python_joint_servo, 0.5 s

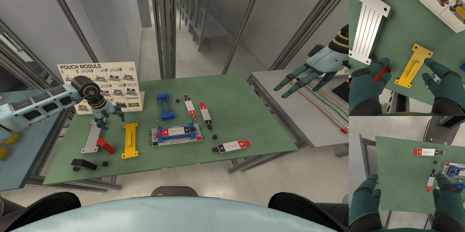R joints 90 73 -65 90 -90 115 92, 449 -439 340, 0 0 -100, -25 97 0, 112, tips 19 -66 131, 19 66 131, -19 66 131, -19 -66 131. L joints 72 69 -83 108 -99 83 -14, 445 310 124, 0 -1 -100, 59 -81 1, 68, tips 19 42 131, 19 -42 131, -19 -42 131, -19 42 131. Torso joints 780. Base. Head 0 54. Camera 126 0 620, 58 0 -81, 0 -100 0
right.servo_j([1.579, 1.274, -1.135, 1.564, -1.573, 2.011, 1.610])
right.gripper.move(0.112)
right.move_thumb(0.019, -0.066, 0.131)
right.move_index(0.019, 0.066, 0.131)
right.move_middle(-0.019, 0.066, 0.131)
right.move_ring(-0.019, -0.066, 0.131)
left.servo_j([1.264, 1.200, -1.442, 1.885, -1.723, 1.447, -0.253])
left.gripper.move(0.068)
left.move_thumb(0.019, 0.042, 0.131)
left.move_index(0.019, -0.042, 0.131)
left.move_middle(-0.019, -0.042, 0.131)
left.move_ring(-0.019, 0.042, 0.131)
torso.move(0.780)
base.move(0.000, 0.000, 0.000)
head.move(0.002, 0.950)

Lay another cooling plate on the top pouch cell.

left.servo_j([1.213, 1.296, -1.447, 1.715, -1.695, 1.365, -0.793])
left.gripper.move(0.069)
left.move_middle(-0.019, -0.043, 0.131)
